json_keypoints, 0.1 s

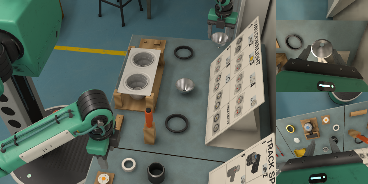R 501 -473 1033, 0 0 -100, 0 100 0, 50. L 793 243 903, 0 0 -100, 99 -17 0, 75. Base. Camera 738 -957 1868, -18 65 -74, 98 19 -6
{"right": {"points": [500.2, -473.2, 1153.0, 500.7, -507.5, 1032.8, 500.7, -437.8, 1033.2]}, "left": {"points": [793.4, 243.1, 1023.4, 840.3, 235.3, 903.4, 746.5, 251.7, 903.5]}, "base": [0.0, 0.0, 0.000]}

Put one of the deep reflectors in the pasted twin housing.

{"right": {"points": [500.5, -473.2, 1152.5, 501.0, -507.5, 1032.4, 500.9, -437.8, 1032.7]}, "left": {"points": [779.9, 236.5, 1038.5, 825.1, 228.7, 918.4, 734.0, 244.7, 918.7]}, "base": [0.0, 0.1, 0.000]}
